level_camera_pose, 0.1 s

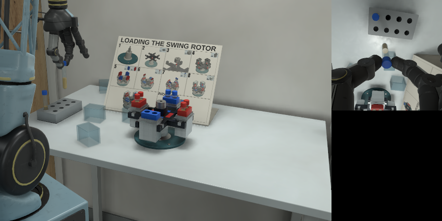R -341 299 1230, 1 100 5, 30 -5 95, 13, tips 0 -20 175, 30 95 176, 0 17 177, -30 105 172. Base. Camera 514, 1 36 93, 100 -3 0
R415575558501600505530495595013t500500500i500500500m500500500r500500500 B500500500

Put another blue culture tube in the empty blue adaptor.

R422570553501600505530495595000t500505499m500492497r500503497
